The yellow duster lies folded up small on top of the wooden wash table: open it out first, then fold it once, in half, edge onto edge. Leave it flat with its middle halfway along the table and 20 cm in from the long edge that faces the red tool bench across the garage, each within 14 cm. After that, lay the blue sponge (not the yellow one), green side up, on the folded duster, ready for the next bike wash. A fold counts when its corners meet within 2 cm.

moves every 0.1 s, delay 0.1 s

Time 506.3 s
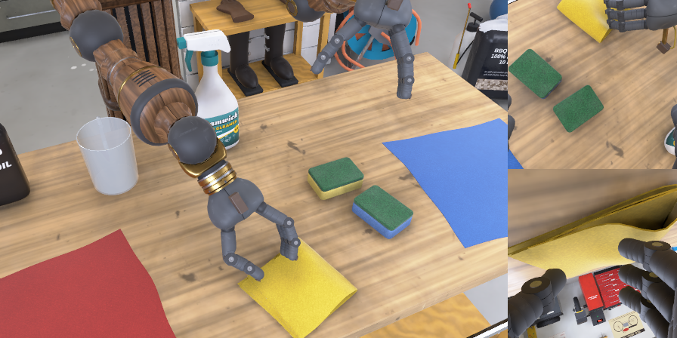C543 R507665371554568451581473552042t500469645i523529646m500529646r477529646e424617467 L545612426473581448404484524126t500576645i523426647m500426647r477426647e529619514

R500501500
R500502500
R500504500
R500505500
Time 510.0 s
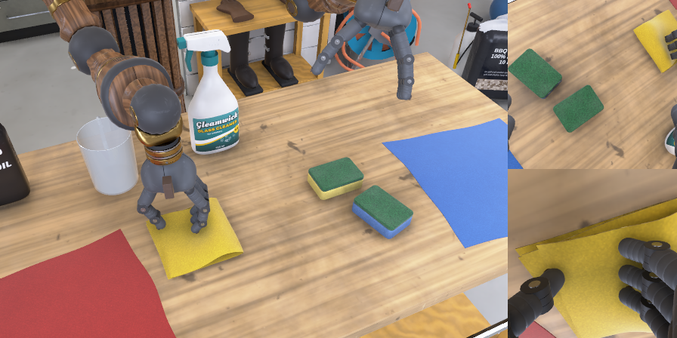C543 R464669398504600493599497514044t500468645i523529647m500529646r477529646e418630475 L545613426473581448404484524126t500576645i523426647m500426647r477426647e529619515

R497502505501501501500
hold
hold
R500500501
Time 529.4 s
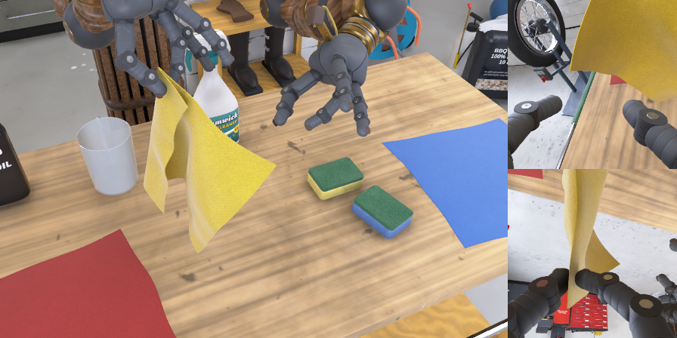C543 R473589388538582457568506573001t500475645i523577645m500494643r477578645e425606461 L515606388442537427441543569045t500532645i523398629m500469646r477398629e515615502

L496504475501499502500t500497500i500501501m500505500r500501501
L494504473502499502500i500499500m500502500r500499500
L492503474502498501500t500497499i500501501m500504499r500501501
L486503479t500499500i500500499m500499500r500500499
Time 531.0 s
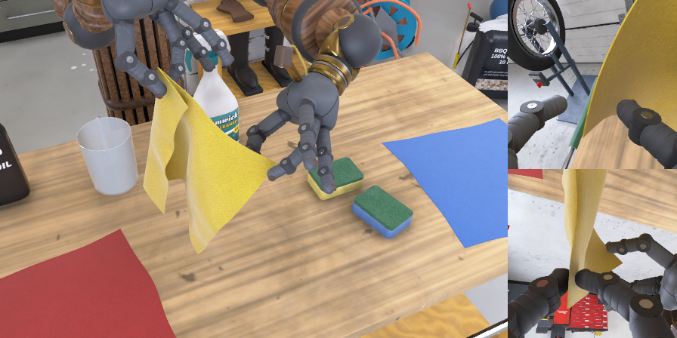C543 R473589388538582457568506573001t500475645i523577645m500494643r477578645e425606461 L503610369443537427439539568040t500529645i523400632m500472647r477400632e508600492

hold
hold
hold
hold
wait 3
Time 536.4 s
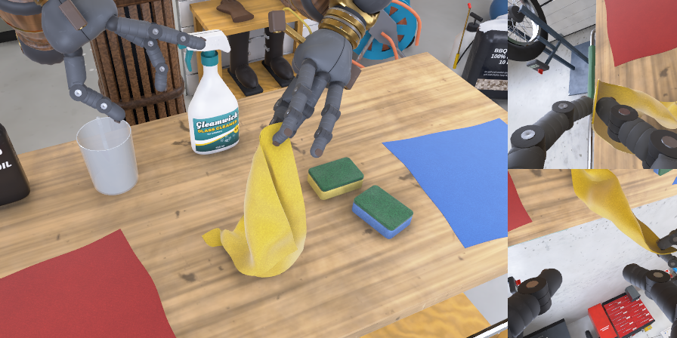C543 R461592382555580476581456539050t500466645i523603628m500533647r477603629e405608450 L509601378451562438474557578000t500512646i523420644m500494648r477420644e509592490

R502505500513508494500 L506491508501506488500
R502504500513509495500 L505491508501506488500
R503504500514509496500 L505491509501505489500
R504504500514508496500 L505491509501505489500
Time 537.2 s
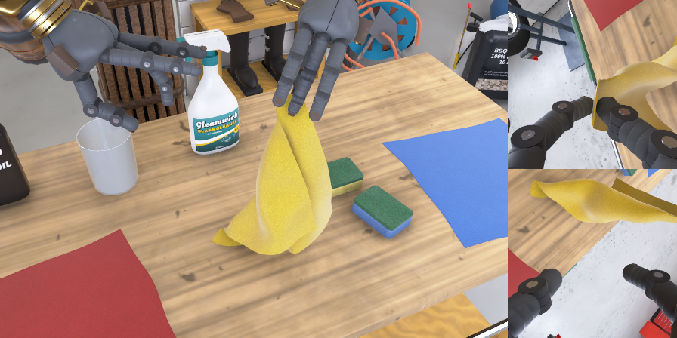C543 R465598382562578494578437495050t500466645i523603629m500533647r477603629e402606448 L515594385466577446507559581000t500512646i523422645m500494648r477422645e508587489

R508507502514509496500 L505491509501506488500
R508507502514508496500 L505490509501505488500
R508507503514508496500 L505491508501505489500
R508508503514509496500 L505492508501505489500
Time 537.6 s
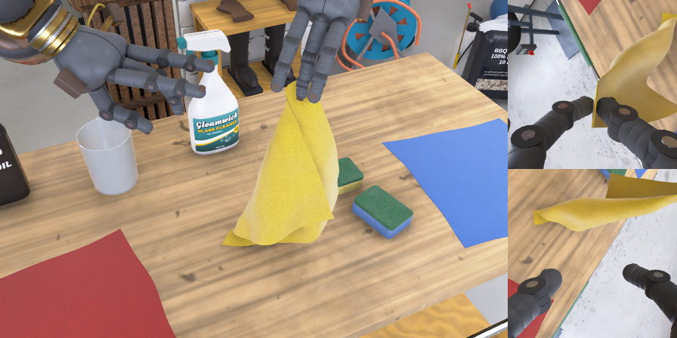C543 R468601383567575502572437471050t500466645i523603629m500533647r477603629e402606448 L517591389476583449524556580000t500512646i523422645m500494648r477422645e507586488

R509508502514509496500 L505492508500505488500
R509507502514508496500 L505492508500505488500
R508507502513508496500 L505492509501505489500
R508508502513509496500 L505491509501505489500
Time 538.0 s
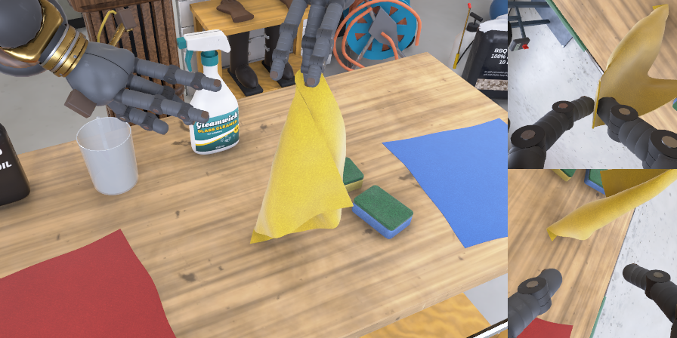C543 R472604384572569509563442448050t500466645i523603629m500533647r477603629e402607448 L520588392487586451539550577000t500512646i523422645m500494648r477422645e505586488

R508507503514509496500 L504491509501505488500
R509508503514508496500 L504492508501505488500
R509508503514508496500 L505492508501505488500
R509507503514509496500 L506492508501505489500
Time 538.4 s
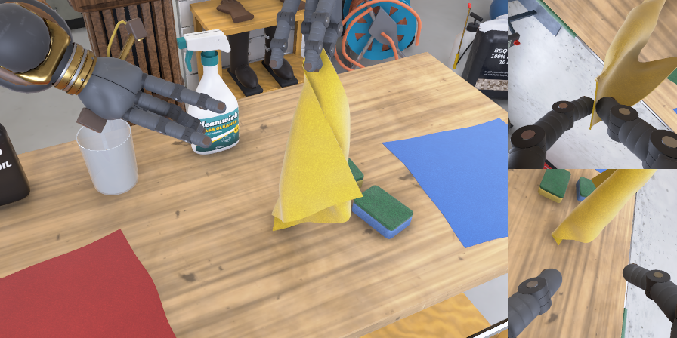C543 R476608385577563513552451429050t500466645i523603629m500533647r477603629e402609449 L522584396499588453554540574000t500512646i523422645m500495648r477422645e503587487

R508508502514509496500 L505492509500506489500
R508508502514508496500 L504491509500506488500
R508508503514508495500 L504492509501505488500
R508507503513509495500 L505492508501505489500
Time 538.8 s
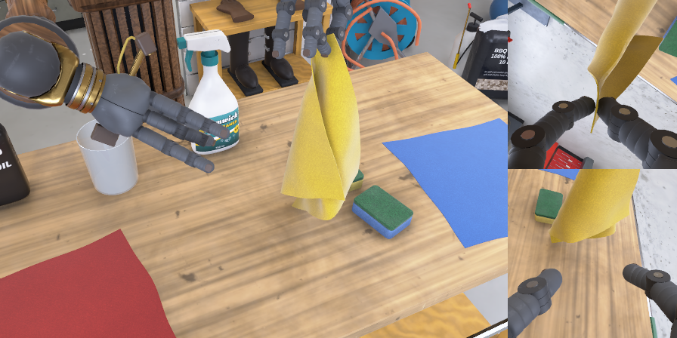C543 R480611386582555515539466414050t500466645i523603629m500533647r477603629e402613451 L525580400510588453566530569000t500512646i523422645m500495648r477422645e500589487

R508508503514509496500 L505492508501505489500
R509508503514508496500 L505492509501505488500
R509508503514508496500 L505492509500505488500
R508507503513508496500 L505492508500504489500
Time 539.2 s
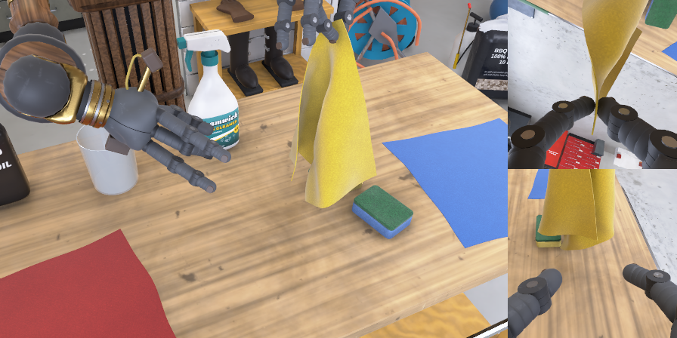C543 R484615387587546515525484405050t500466645i523603629m500533647r477603629e402617453 L527577403522585452575516564000t500512646i523422645m500494648r477422645e498591487

R506505502510507497500 L504494506501504491500m500524487
R505505501508505498500 L503495505501503493500
R504503501506504498500 L502496504500502495500
R502502501504503499500 L501498503500501497500
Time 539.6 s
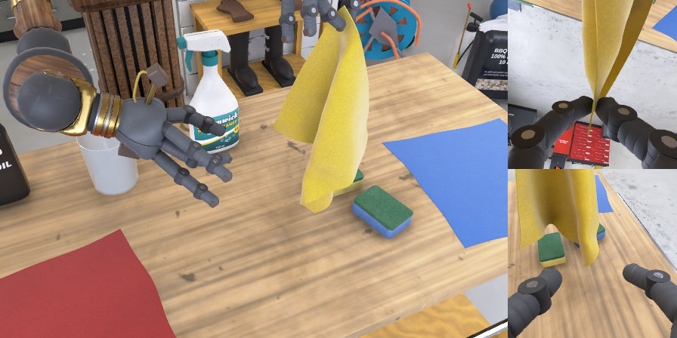C543 R487617388591540513516498401050t500466645i523603629m500533647r477603629e402620455 L529575406530582451580506559000t500511646i523422645m500494648r477422645e496593487

R501501501
hold
hold
L500499500
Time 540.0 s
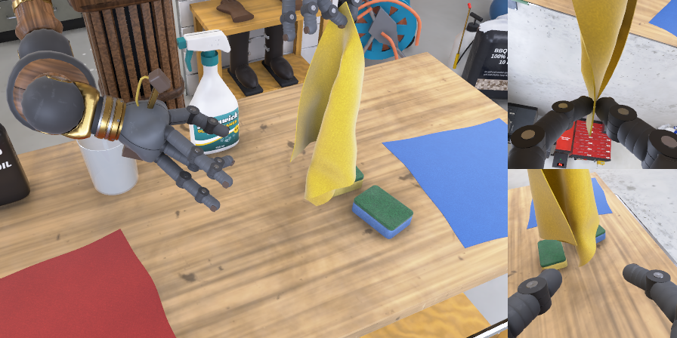C543 R488618388591540512514500401050t500466645i523603629m500533647r477603629e402621456 L530575406531582451581505559000t500511646i523422645m500494648r477422645e496593487

hold
hold
hold
hold
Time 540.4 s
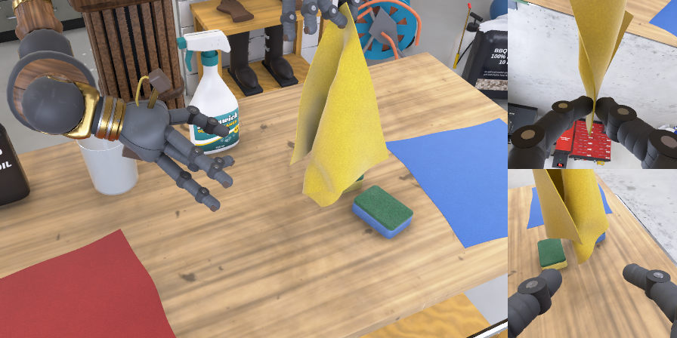C543 R488618388591540512514500401050t500466645i523603629m500533647r477603629e402621456 L530574406531582451581505559000t500511646i523422645m500494648r477422645e496593487

hold
hold
hold
hold
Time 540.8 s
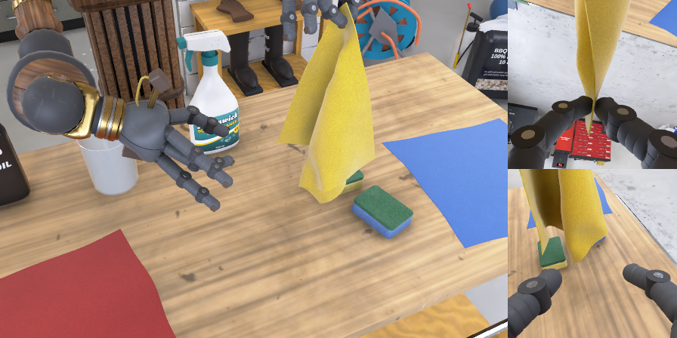C543 R488618388591540512514500401050t500466645i523603629m500533647r477603629e402621456 L530574406531582451581505559000t500511646i523422645m500494648r477422645e496593487

hold
hold
hold
hold
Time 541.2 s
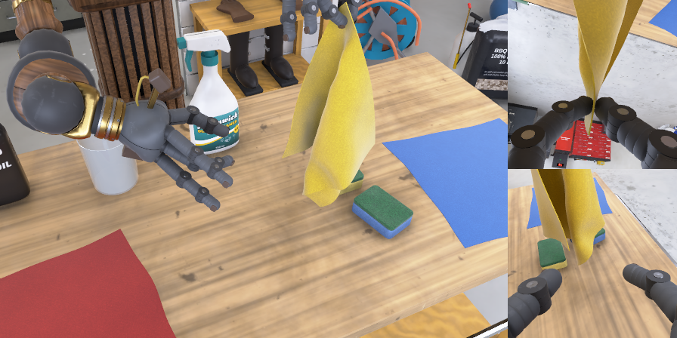C543 R488618388591540512514500401050t500466645i523603629m500533647r477603629e402621456 L530574406531582451581505559000t500511646i523422645m500494648r477422645e496593487

hold
hold
hold
hold
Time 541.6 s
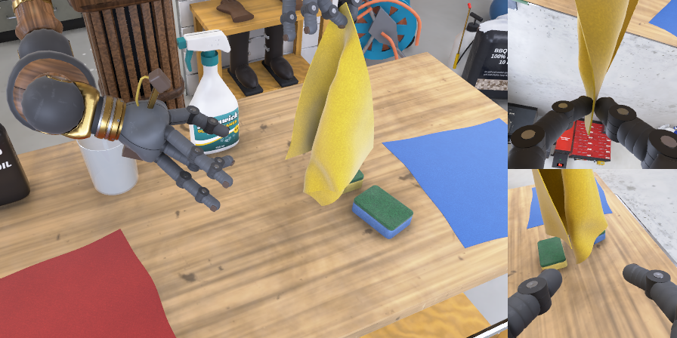C543 R488618388591540512514500401050t500466645i523603629m500533647r477603629e402621456 L530574406531582451581505559000t500511646i523422645m500494648r477422645e496593487

hold
hold
hold
hold
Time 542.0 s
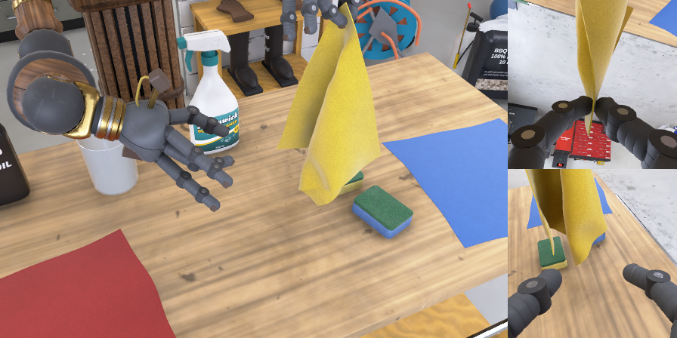C543 R488618388591540512514500401050t500466645i523603629m500533647r477603629e402621456 L530574406531582451581505559000t500511646i523422645m500494648r477422645e496593487

hold
hold
hold
hold
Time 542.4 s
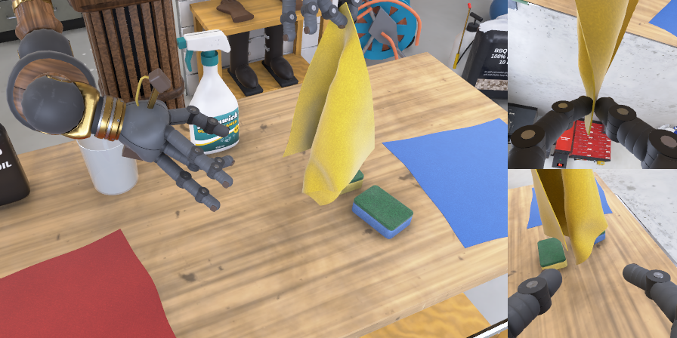C543 R488618388591540512514500401050t500466645i523603629m500533647r477603629e402621456 L530574406531582451581505559000t500511646i523422645m500494648r477422645e496593487

hold
hold
hold
hold
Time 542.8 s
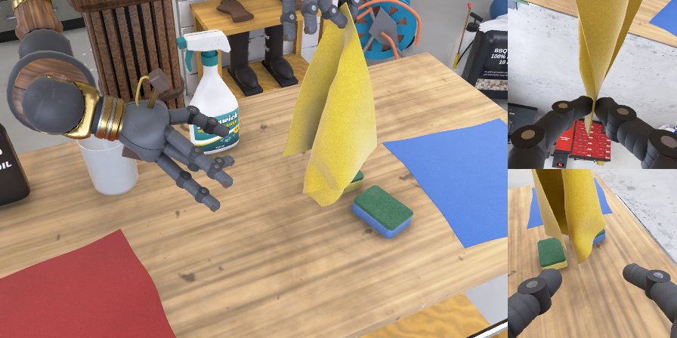C543 R488618388591540512514500401050t500466645i523603629m500533647r477603629e402621456 L530574406531582451581505559000t500511646i523422645m500494648r477422645e496593487

hold
hold
hold
hold
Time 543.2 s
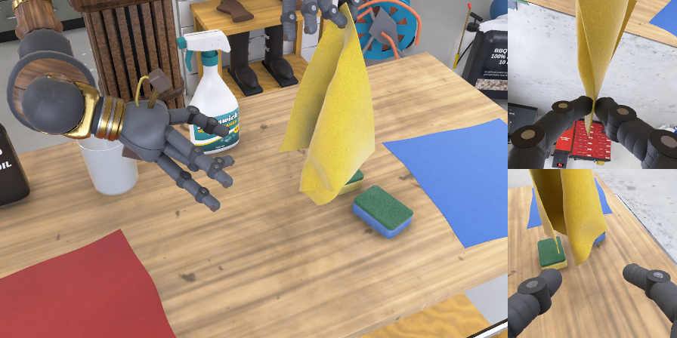C543 R488618388591540512514500401050t500466645i523603629m500533647r477603629e402621456 L530574406531582451581505559000t500511646i523422645m500494648r477422645e496593487

hold
hold
hold
hold
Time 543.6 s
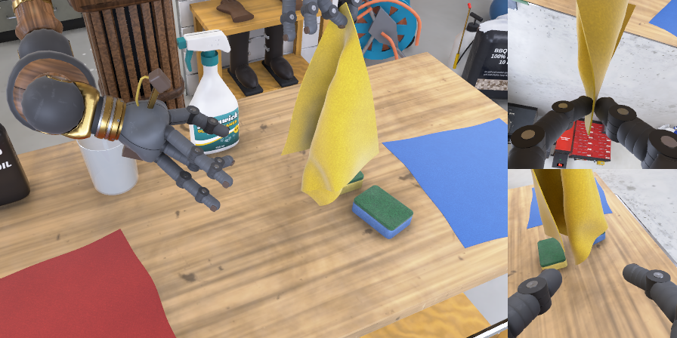C543 R488618388591540512514500401050t500466645i523603629m500533647r477603629e402621456 L530574406531582451581505559000t500511646i523422645m500494648r477422645e496593487

hold
hold
hold
hold
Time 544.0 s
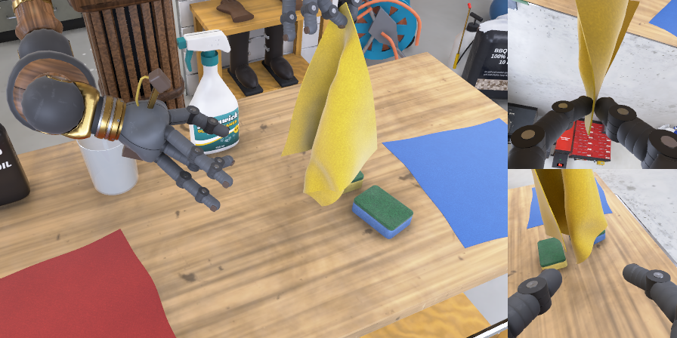C543 R488618388591540512514500401050t500466645i523603629m500533647r477603629e402621456 L530574406531582451581505559000t500511646i523422645m500494648r477422645e496593487

hold
hold
hold
hold
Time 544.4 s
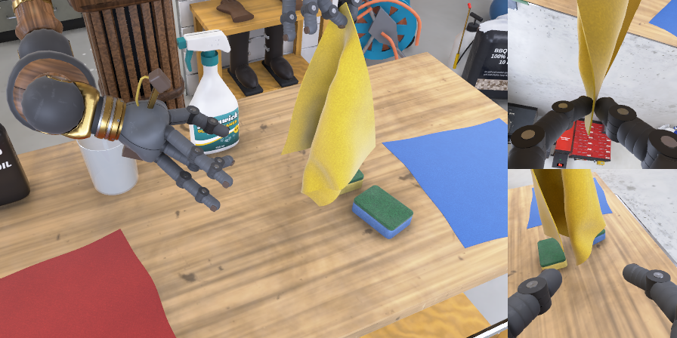C543 R488618388591540512514500401050t500466645i523603629m500533647r477603629e402621456 L530574406531582451581505559000t500511646i523422645m500494648r477422645e496593487

hold
hold
hold
hold
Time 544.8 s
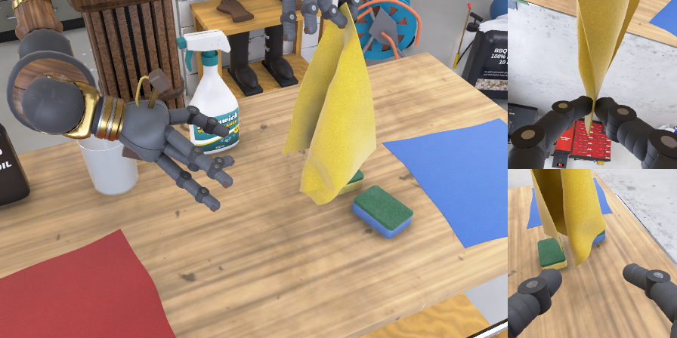C543 R488618388591540512514500401050t500466645i523603629m500533647r477603629e402621456 L530574406531582451581505559000t500511646i523422645m500494648r477422645e496593487

hold
hold
hold
hold
